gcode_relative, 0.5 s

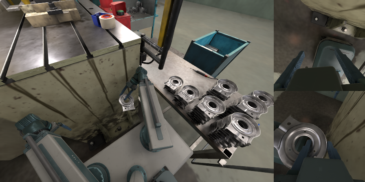R 403 -170 820, -6 76 -65, 97 19 13, 40. L 411 308 739, -10 -4 -99, 35 -94 0, 80. Camera 22 -41 1428, 49 -33 -81, -56 -83 0

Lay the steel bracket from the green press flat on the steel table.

T1 G91 G1 X6.8 Y-79.4 Z15.7 A4.8 B-10.1 C-9.3 S30.7
T2 G91 G1 X0.1 Y-0.3 Z-0.1
